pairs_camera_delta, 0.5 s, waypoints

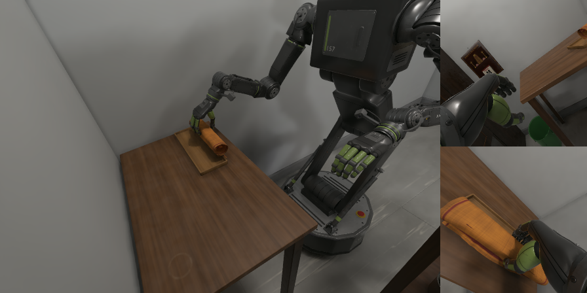R -68 -73 914, 4 79 62, -87 33 -37, 44, tips 16 15 125, 21 75 125, 4 74 126, -13 73 122, -28 71 109. L 356 70 597, -38 87 32, 80 14 59, 52, tips 15 -13 125, 21 -80 125, 4 -80 126, -13 -81 122, -28 -83 109. Base. Camera 549, -14 -79 -60

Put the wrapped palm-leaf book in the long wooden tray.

R: position x=-10 y=+15 z=+4 rotation rx=+0.7 ry=+0.5 rz=-0.7 grip=-15 thumb thumb_x=+1 thumb_y=+18 thumb_z=-3 index index_x=+0 index_y=-9 index_z=-1 middle middle_x=+0 middle_y=-5 middle_z=-1 ring ring_x=+0 ring_y=-2 ring_z=+0 little little_x=+0 little_y=+0 little_z=+0 | L: position x=+0 y=+1 z=+0 rotation rx=+0.3 ry=+0.1 rz=-0.2 grip=+1 thumb thumb_x=+0 thumb_y=+1 thumb_z=+0 index index_x=+0 index_y=+0 index_z=+0 middle middle_x=+0 middle_y=+0 middle_z=+0 ring ring_x=+0 ring_y=+0 ring_z=+0 little little_x=+0 little_y=+0 little_z=+0 | base forward=+0 left=+0 turn_left=+0.0
